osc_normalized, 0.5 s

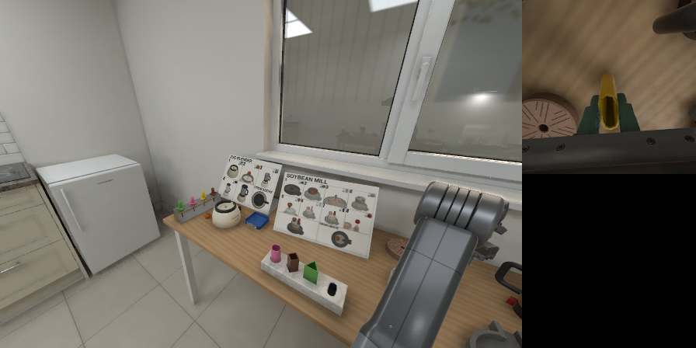R 675 -244 74, 0 0 -100, -71 -70 0, 21. Base. Camera -92 53 595, 76 54 -37, 58 -81 0

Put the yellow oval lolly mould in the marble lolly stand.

[-0.041, 0.053, 0.573, 0.002, 0.001, 0.156, 1.00, 0.000, 0.000, 0.000]
